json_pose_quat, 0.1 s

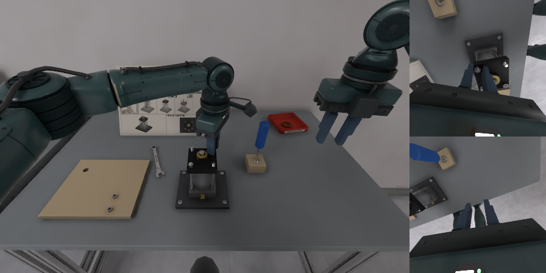R 419 -274 257, 0 0 -100, -17 -99 0, 28. L 500 -24 158, 0 0 -100, -91 42 0, 20. Base. Head 0 38. Camera 115 0 497, 79 0 -62, 0 -100 0
{"right": {"position": [0.419, -0.274, 0.257], "rotation": [0.000, -0.996, 0.086, 0.000], "gripper": 0.028}, "left": {"position": [0.500, -0.024, 0.158], "rotation": [0.001, -0.539, 0.842, 0.001], "gripper": 0.020}, "base": [0.000, 0.000, 0.000], "head": [0.000, 0.663]}

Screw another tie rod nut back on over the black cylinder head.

{"right": {"position": [0.419, -0.274, 0.256]}, "left": {"position": [0.499, -0.024, 0.158], "rotation": [0.001, -0.552, 0.834, 0.001], "gripper": 0.000}, "head": [0.002, 0.661]}
